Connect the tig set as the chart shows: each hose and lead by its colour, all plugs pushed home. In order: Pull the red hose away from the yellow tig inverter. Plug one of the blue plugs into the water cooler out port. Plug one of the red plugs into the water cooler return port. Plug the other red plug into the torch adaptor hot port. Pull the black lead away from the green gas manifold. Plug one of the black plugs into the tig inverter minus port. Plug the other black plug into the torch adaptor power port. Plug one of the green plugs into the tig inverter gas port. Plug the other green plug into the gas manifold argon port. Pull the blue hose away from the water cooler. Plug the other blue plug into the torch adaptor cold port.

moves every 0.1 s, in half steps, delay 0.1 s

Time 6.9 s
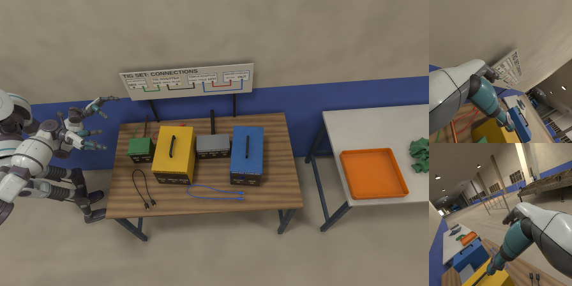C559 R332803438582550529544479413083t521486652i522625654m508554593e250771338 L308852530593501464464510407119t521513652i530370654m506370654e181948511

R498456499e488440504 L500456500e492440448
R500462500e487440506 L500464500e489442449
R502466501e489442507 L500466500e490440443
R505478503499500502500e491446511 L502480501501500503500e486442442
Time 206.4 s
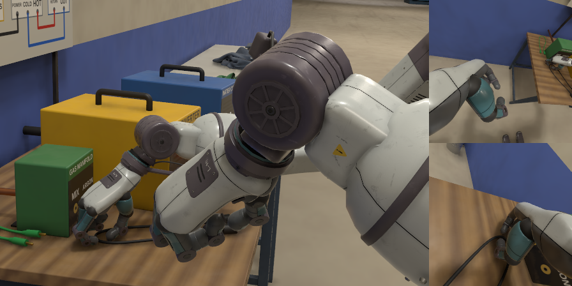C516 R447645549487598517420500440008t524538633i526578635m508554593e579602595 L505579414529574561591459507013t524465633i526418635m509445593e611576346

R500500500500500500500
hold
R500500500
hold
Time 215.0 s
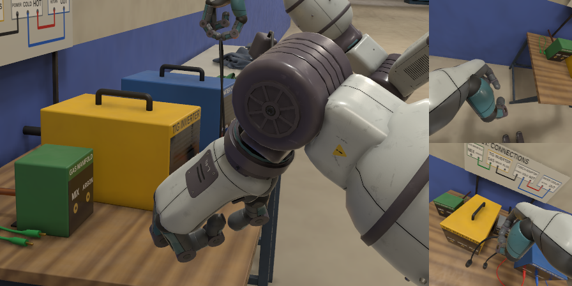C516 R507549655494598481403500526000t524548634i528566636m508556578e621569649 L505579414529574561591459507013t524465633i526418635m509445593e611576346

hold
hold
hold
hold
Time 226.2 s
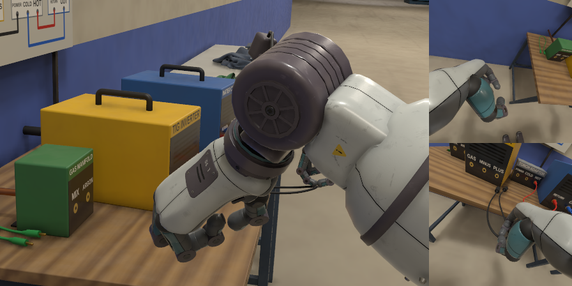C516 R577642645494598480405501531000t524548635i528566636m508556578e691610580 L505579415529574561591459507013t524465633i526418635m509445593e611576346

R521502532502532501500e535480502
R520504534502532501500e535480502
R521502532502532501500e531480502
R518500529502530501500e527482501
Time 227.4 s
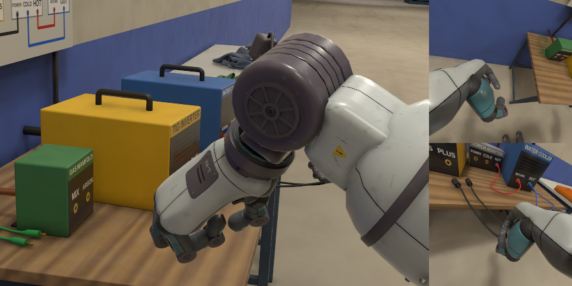C516 R585644658486598485429500570000t524548635i528566636m508556578e703602581 L505579415529574561591459507013t524465633i526418635m509445593e611576346

hold
hold
hold
hold
R492500523500492500500
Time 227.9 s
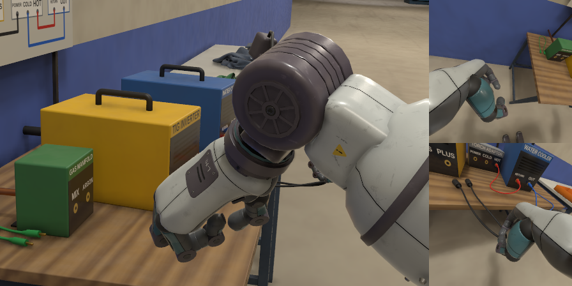C516 R585644658485598485429500570000t524548635i528566636m508556578e703602581 L505579414529574561591459507013t524465633i526418635m509445593e611576346

R484502545500484500500
R480502559500482500500
R478502558500480500500
R474500557500480500500
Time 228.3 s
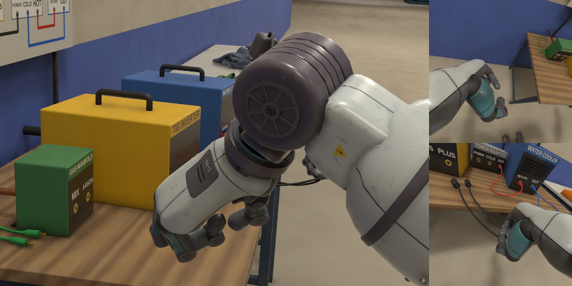C516 R582644667487598484422500563000t524548635i528566636m508556578e701599591 L505579415529574561591459507013t524465633i526418635m509445593e611576346

R473500554502478501500
R470502551502476501500
R467504548500476500500
R466504545500478500500
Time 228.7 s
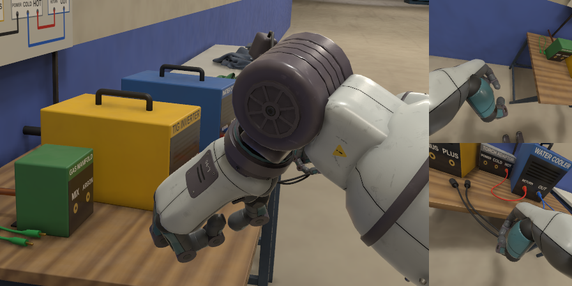C516 R576645678490598482412500548000t524548635i528566636m508556578e696593607 L505579414529574561591459507013t524465633i526418635m509445593e611576346

R469502540500480500500
R475502530500484500500
R482502521500488500500
R492500512
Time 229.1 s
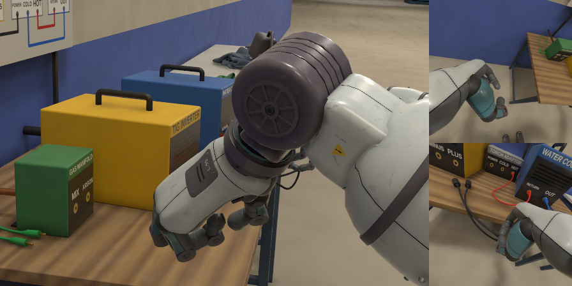C516 R570646685493598480407501536000t524548635i528566636m508556578e687590619 L505579415529574560591459507013t524465633i526418635m509445593e611576346

R496498505502498501500
hold
hold
hold
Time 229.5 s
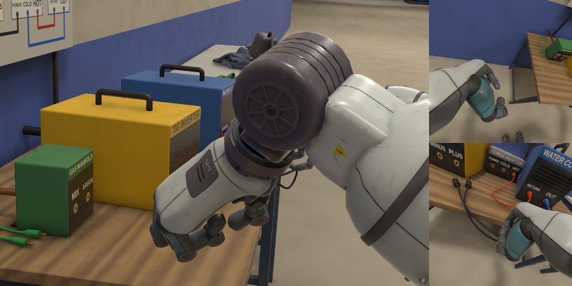C516 R569645687493598481406500534000t524548635i528566636m508556578e686589621 L505579414529574561591459507013t524465633i526418635m509445593e611576346

hold
hold
hold
R503502497500502500500
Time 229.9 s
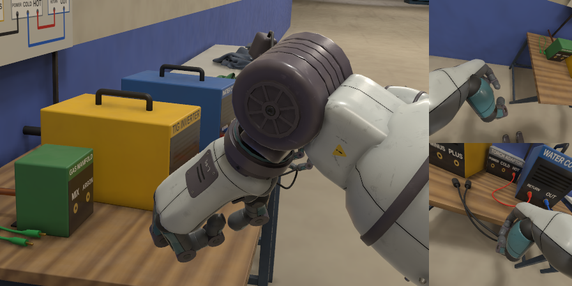C516 R569645687493598481406500534000t524548635i528566636m508556578e686589621 L505579414529574561591459507013t524465633i526418635m509445593e611576346

R513508479500508500500
R522516459500514500500
R529522446500516500500
R529522445500516500500
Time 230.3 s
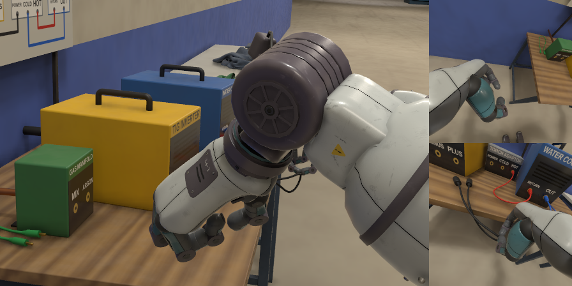C516 R572648681492598481408500540000t524548635i528566636m508556578e689591616 L505579415529574561591459507013t524465633i526418635m509445593e611576346

R529524445499516502500
R524526447499516502500
R519528451498514499500
R515528456498510499500
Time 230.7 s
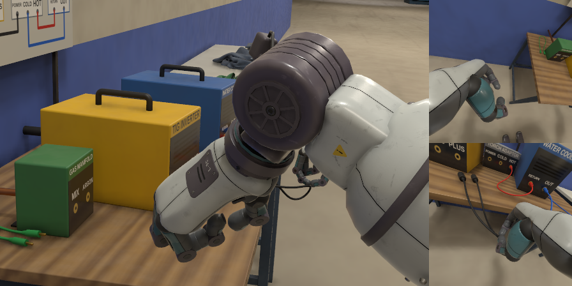C516 R578653670489598482414499551000t524548635i528566636m508556578e697596602 L505579414529574561591459507013t524465633i526418635m509445593e611576346

R509528461500508500500
R505528466
R500528470500502500500
R497532472e494518468
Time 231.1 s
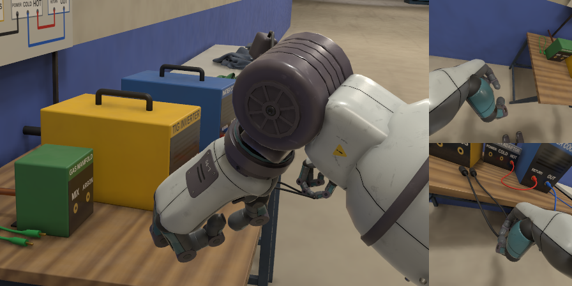C516 R579658663488598483417500555000t524548635i528566636m508556578e700599593 L505579414529574561591459507013t524465633i526418635m509445593e611576346

R495532473e493518470
R494532475500502500500
R495532477
R493524478500500500500
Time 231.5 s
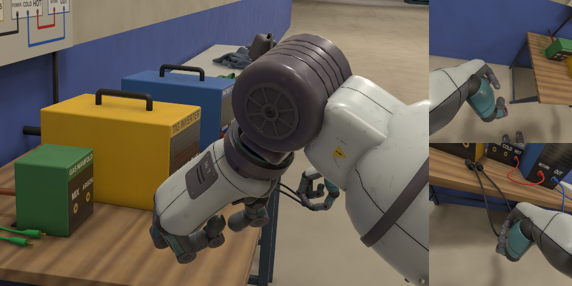C516 R578665656488598483417500556000t524548635i528566636m508556578e699603587 L505579415529574561591459507013t524465633i526418635m509445593e611576346

R496514488
hold
hold
R500500500
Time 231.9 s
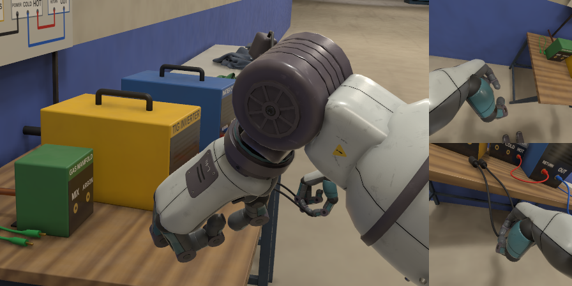C516 R577668654488598483417500556000t524548635i528566636m508556578e698604585 L505579414529574561591459507013t524465633i526418635m509445593e611576346

hold
hold
hold
hold
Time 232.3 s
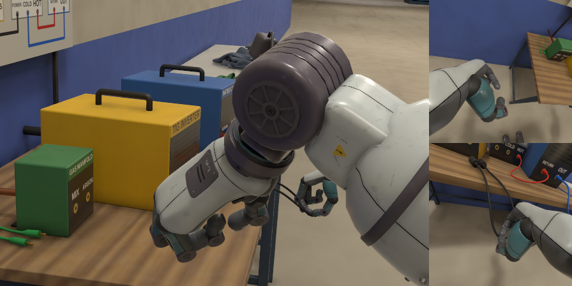C516 R577668654488598483417500556000t524548635i528566636m508556578e698604585 L505579414529574561591459507013t524465633i526418635m509445593e611576346

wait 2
Rt503521487
Rt502510493i502493493m500499504
Rt500490499i498513499m500498509
Rt500478500i497525500m500499508
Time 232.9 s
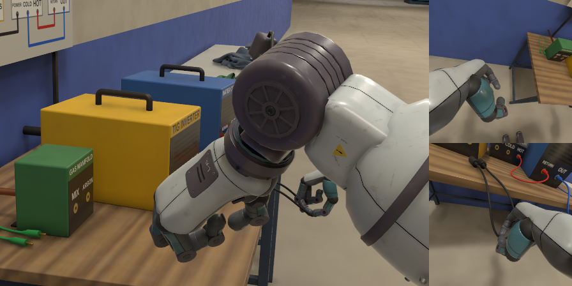C516 R577668654488598483417500556000t524548635i528566636m508555579e698604585 L505579414529574561591459507013t524465633i526418635m509445593e611576346

Rt500474502i496527501m500500507
Rt500484502i498516501m500501507
Rt500494500
hold
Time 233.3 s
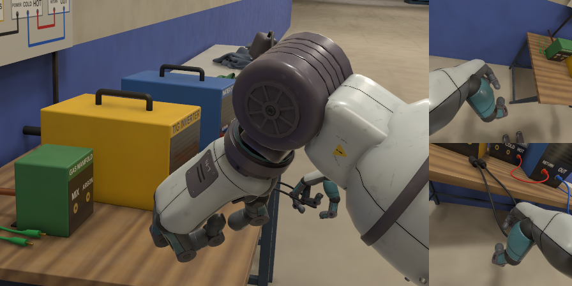C516 R578668654488598483417500556028t524525635i524593636m508554590e698604585 L505579414529574561591459507013t524465633i526418635m509445593e611576346

Rm500500501
hold
hold
R500474500t500501499i500498499
R500444500t500504499i501495499
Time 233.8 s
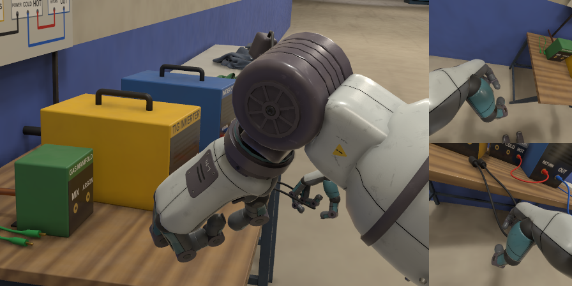C516 R578668654488598482417500556030t524524635i524593636m508554593e698604585 L505579414529574561591459507013t524465633i526418635m509445593e611576346

R500418500t500504499
R498406499i501496500
R491398495496506501500t500503500i500496500
R486400493493512502500t500501499i500498499
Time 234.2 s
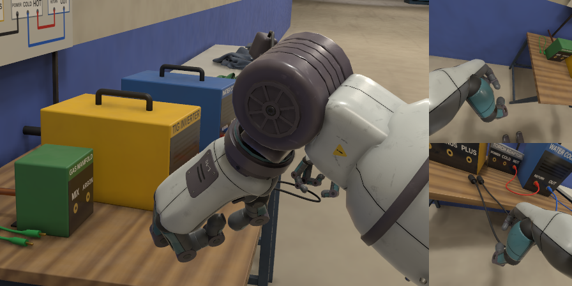C516 R577650654488598483417500556023t524527633i525588635m508554593e701601588 L505579414529574561591459507013t524465633i526418635m509445593e611576346

R472418488488520504500t501506498i501494498m500500497
R462438483484528505500t500501500i500499500m500499500e457532490
R449454483483532507500t500501500i500498500m500499500
R440462484485532507500t500499501i500502501m500500502
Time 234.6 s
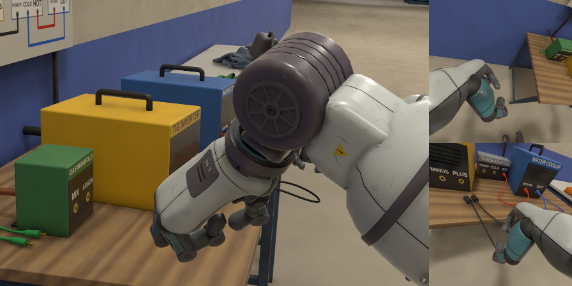C516 R572635651483596477426502567017t524531632i526583634m508554591e697603588 L505579414529574561591459507013t524465633i526418635m509445593e611576346

R427464486485530506500
R415462488485530506500
R408464492488530511500
R408476490491530514500
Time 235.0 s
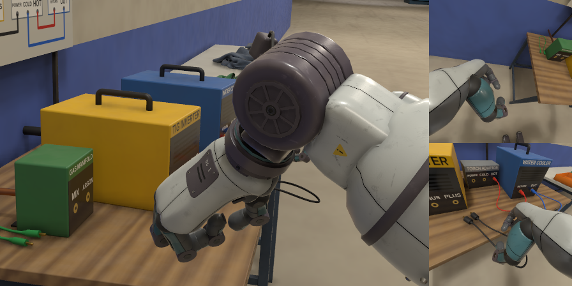C516 R557626648472592472443508582019t524531633i526585635m508554593e680612587 L505579414529574560591459507013t524465633i526418635m509445593e611576346

R424494489497528516500
R441510488500524519500e463526454
R460520488502518520500e501510466
R474520491505514516500e519500481
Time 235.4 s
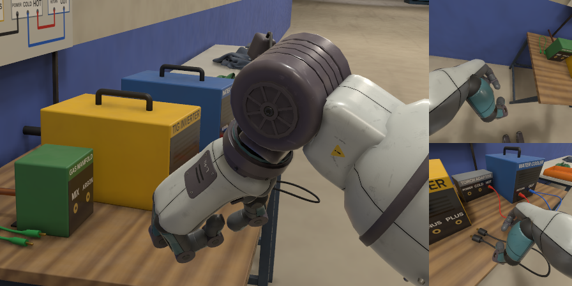C516 R538624646454586476461505592019t524531633i526585635m508554593e665620580 L504579414529574560591459507013t524465633i526418635m509445593e611576346

R483518494504510512500e519498487
R489514496503508510500e516498491
R492508497e508500494
hold
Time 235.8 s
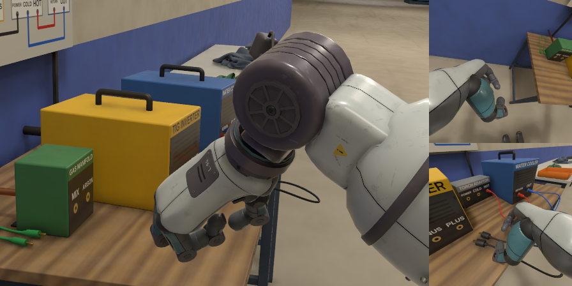C516 R535627645447582481467501595019t524531633i526585635m508554593e668620577 L505579415529574560591459507013t524465633i526418635m509445593e611576346

hold
hold
hold
hold
R479510488e505492523
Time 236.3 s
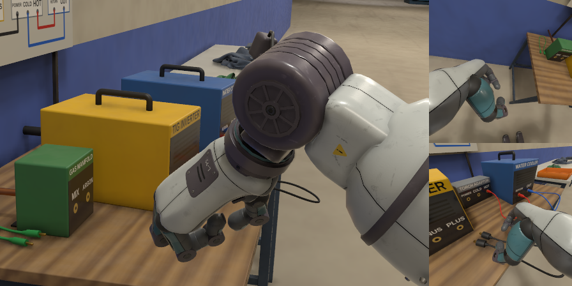C516 R534627645446582481468500595019t524531633i526585635m508554593e668620577 L505579415529574561591459507013t524465633i526418635m509445593e611576346

R459520478e495494526
R456532474e482504504
R463538473
R476538477
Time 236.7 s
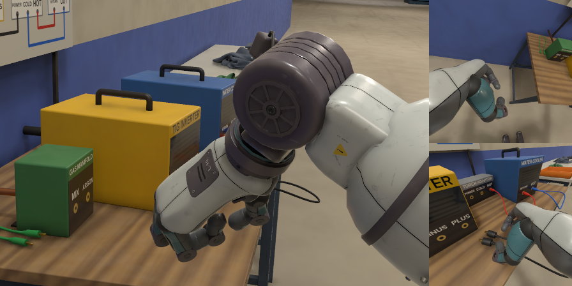C516 R528631642446582481468500595019t524531633i526585635m508554593e667619580 L505579415529574560591459507013t524465633i526418635m509445593e611576346

R489534483e507498498
R498532493e522490516
R501528498e521490520
R500528500
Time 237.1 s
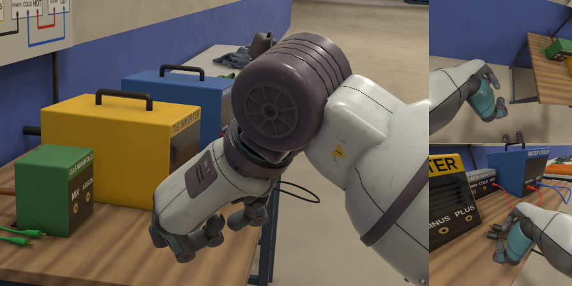C516 R524639638446582482468500595019t524531633i526585635m508554593e667619579 L505579414529574561591459507013t524465633i526418635m509445593e611576346

R501526498
R503518492
R505510485
R507504479e516498491
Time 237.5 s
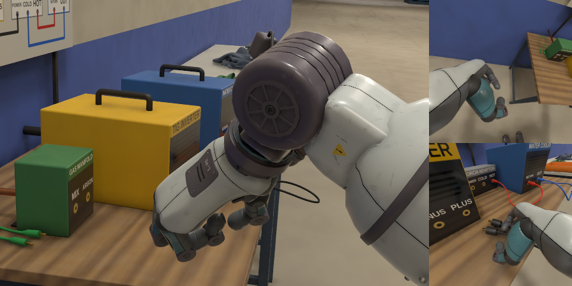C516 R525644637446582481468500595019t524531633i526585635m508554593e668619579 L505579415529574561591459507013t524465633i526418635m509445593e611576346

R508504475i499500500e523492501
R508502475e525490507
R509502474e523492506
R509502474
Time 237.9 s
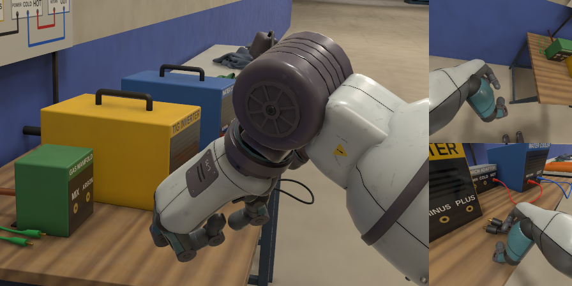C516 R526644633446582482468500595019t524531633i525586635m508554593e672618578 L505579414529574561591459507013t524465633i526418635m509445593e611576346

R508500475
R506494483
R506488494i500501501
R504478506
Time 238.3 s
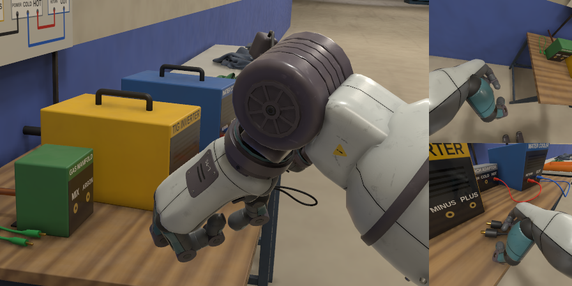C516 R528644628446582482468500595019t524531633i525586635m508554593e675618576 L505579414529574561591459507013t524465633i526418635m509445593e611576346

R504472514i499500500
R503472516i500500499
R504476512
R504484508
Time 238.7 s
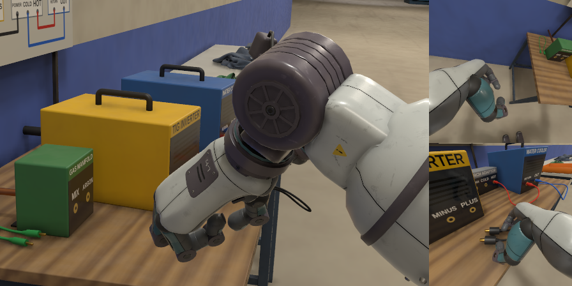C516 R529639630446582482468500595019t524531633i525586635m508554593e675617579 L505579415529574561591459507013t524465633i526418635m509445593e611576346

hold
hold
hold
hold
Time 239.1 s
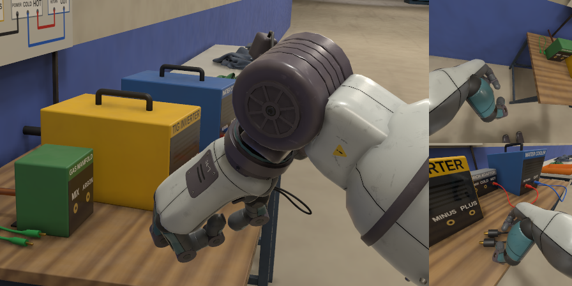C516 R530637631446582482468500595019t524531633i525586635m508554593e676616580 L505579414529574561591459507013t524465633i526418635m509445593e611576346

hold
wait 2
R492498493500490500500
R486498485500480500500
R492500487500476500500e522470558
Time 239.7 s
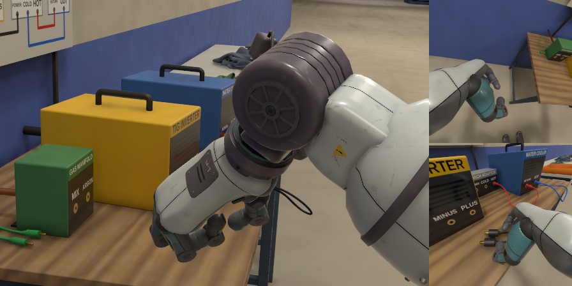C516 R529637630446582480465500594019t524531633i525586635m508554593e676616582 L505579414529574561591459507013t524465633i526418635m509445593e611576346

R503504492499476502500e531464559
R511508499499480502500e533464551
R516514503500484500500
R511518504500490500500
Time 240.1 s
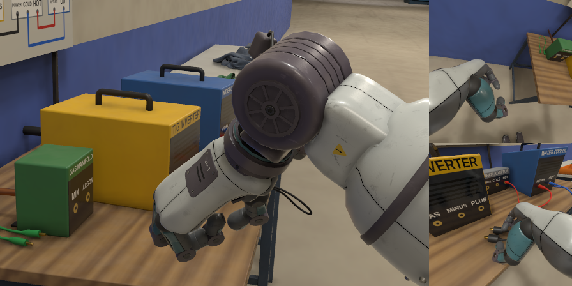C516 R529638628450582472451500587019t524531633i525586635m508554593e681609593 L505579415529574561591459507013t524465633i526418635m509445593e611576346

R508524503
R503526499
R501526498
R504518493
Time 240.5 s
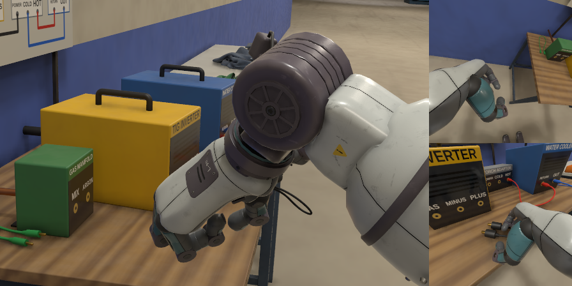C516 R531642628451582470447500585019t524531633i525586635m508554593e684607595 L505579415529574561591459507013t524465633i526418635m509445593e612576346

R511508485
R513502479i500499500
R514502477
R514502477i500499501
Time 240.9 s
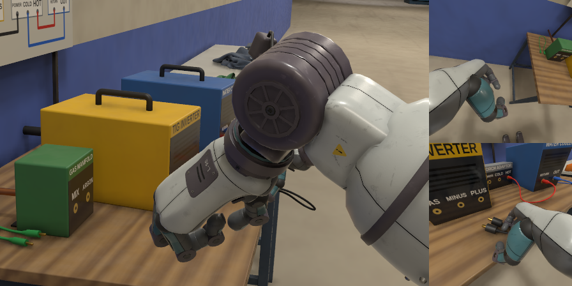C516 R532645625451582470447500585019t524531633i525586635m508554593e685608592 L505579415529574561591459507013t524465633i526418635m509445593e611576346

R514502477500498500500
R514502477
R513500479
R511494485
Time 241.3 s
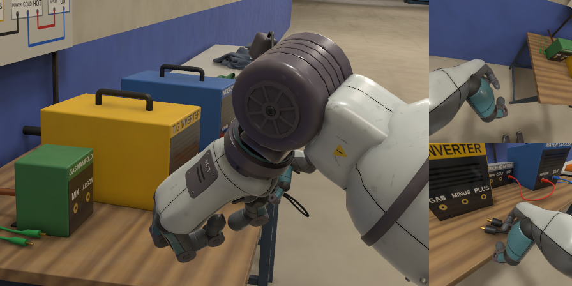C516 R536645621451582470446499584019t524530633i525586636m508554593e689608588 L505579414529574561591459507013t524465633i526418635m509445593e612576346

R508488494
R504480506i500499499
R502472513i500500499
R501470517
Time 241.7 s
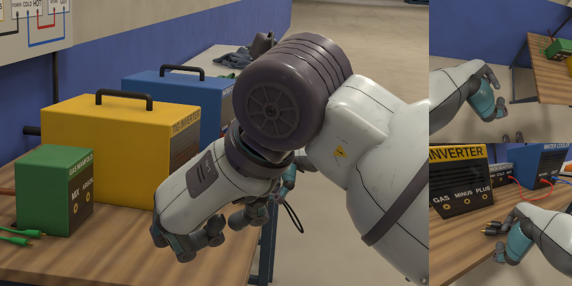C516 R537642619451582470446499584019t524530633i525585636m508554593e691607587 L505579414529574561591459507013t524465633i526418635m509445593e612576346

R499476515
R499486508
hold
hold
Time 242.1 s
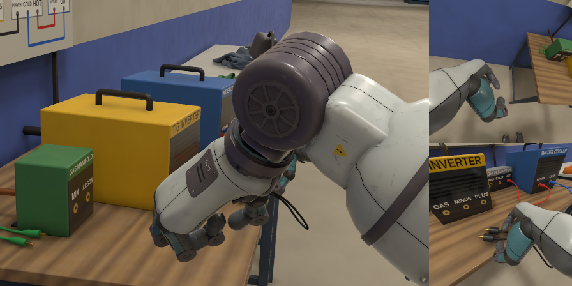C516 R538637622451582469446500584019t524531633i525585635m508554593e691606591 L505579415529574561591459507013t524465633i526418635m509445593e612576346

hold
hold
hold
hold
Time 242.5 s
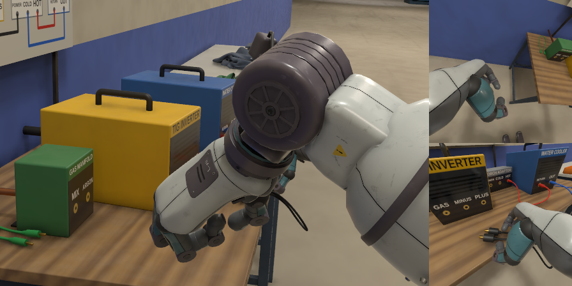C516 R538637622451582469446500584019t524531633i525585635m508554593e691606591 L505579414529574561591459507013t524465633i526418635m509445593e612576346

hold
hold
R491498489500494500500
R486496480500488500500
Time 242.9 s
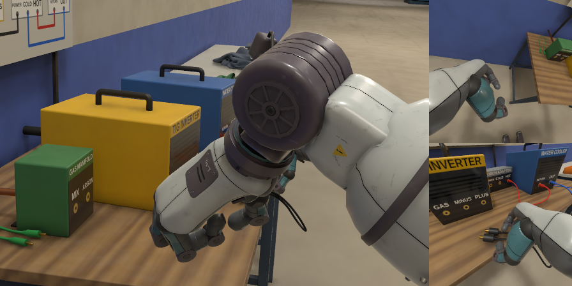C516 R537637622451582469446500584019t524531633i525585635m508554593e691606591 L505579414529574561591459507013t524465633i526418635m509445593e612576346

R496504488500486500500
R511516499498490499500
R513524505498494499500e516480522
R508524503
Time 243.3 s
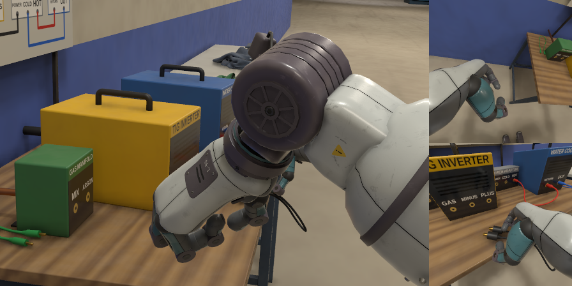C516 R536638619454582466440500580019t524531633i525585635m508554593e691603596 L504579414529574561591459507013t524465633i526418635m509445593e611576346

R504524501
R503522499
R508516490
R512506483
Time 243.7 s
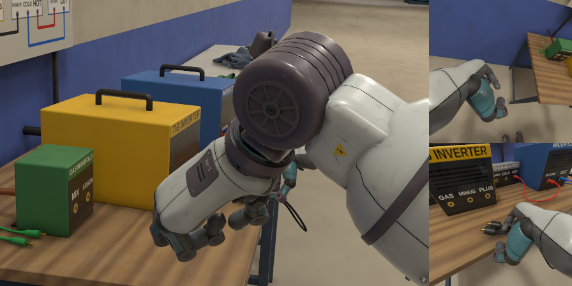C516 R538643620455582465439500579019t524531633i525585635m508554593e693602597 L505579414529574561591459507013t524465633i526418635m509445593e611576346

R516502478
R518502479
R518502479
R516500478i500500501
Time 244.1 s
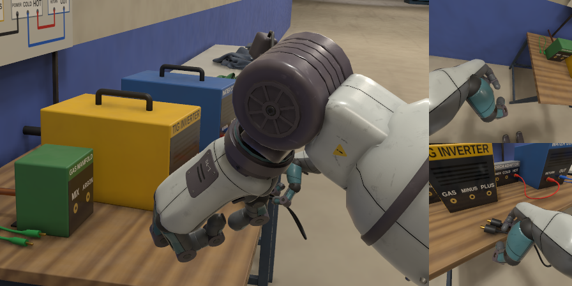C516 R541644616455582465439500579019t524531633i525586635m508554593e696602593 L505579414529574561591459507013t524465633i526418635m509445593e611576346

R514500477
R515500480
R513494487
R510486497i500500499
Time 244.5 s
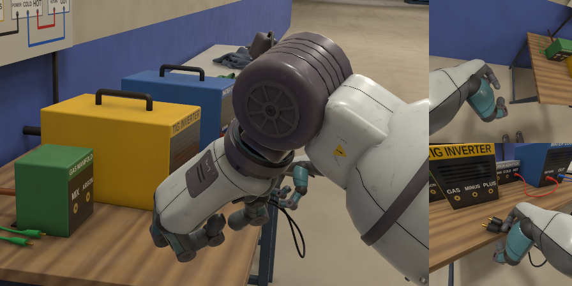C516 R544644611455582465439500579019t524531633i525586636m508554593e699602588 L505579414529574561591459507013t524465633i526418635m509445593e611576346

R504478508
R499474515
R499472516
R499476515
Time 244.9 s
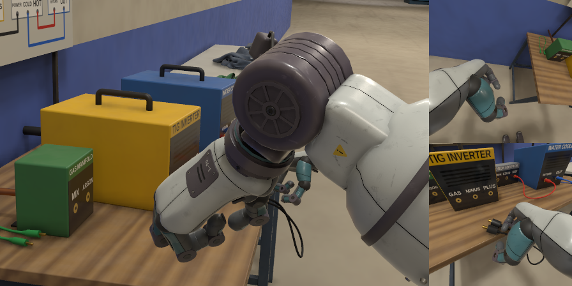C516 R546640612455582465439500579019t524531633i525586635m508554593e700600590 L505579414529574561591459507013t524465633i526418635m509445593e611576346

R499486508
hold
hold
hold
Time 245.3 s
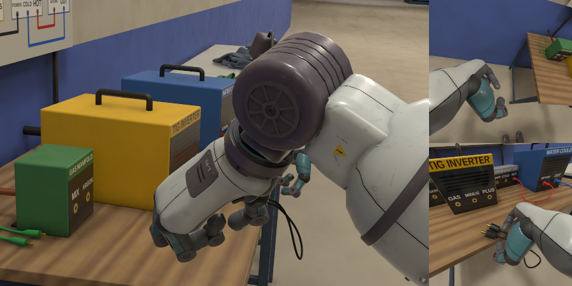C516 R546637614455582465439500579019t524531633i525586635m508554593e700599592 L505579414529574561591459507013t524465633i526418635m509445593e611576346

R500500500
hold
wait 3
R506502508503508499500
R513506517504516499500
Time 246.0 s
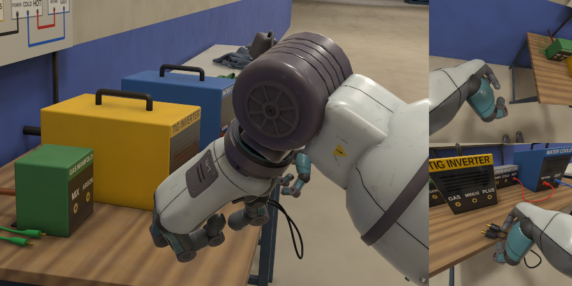C516 R546637614455582465439500579019t524531633i525586635m508554593e700599592 L505579414529574561591459507013t524465633i526418635m509445593e611576346

R520510522507524498500
R521512524507528498500e495532422
R521514526508528496500e497526435
R521518526508528496500e498516455
